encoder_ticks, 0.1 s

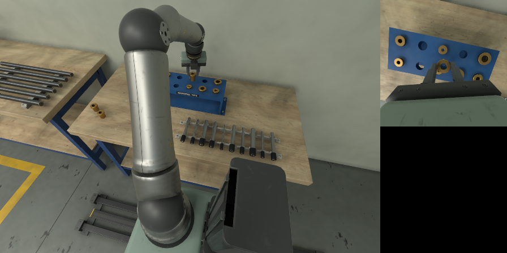R joints 68 37 -26 85 26 48 -29, 108 -632 201, 8 -24 -97, -96 -29 0, 35. Torso joints 485. Base. Camera -50 78 728, 14 -58 -80, -97 -24 0
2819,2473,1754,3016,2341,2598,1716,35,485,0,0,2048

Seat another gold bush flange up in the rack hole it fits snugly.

2879,2513,1760,2953,2357,2619,1690,0,485,0,0,2048
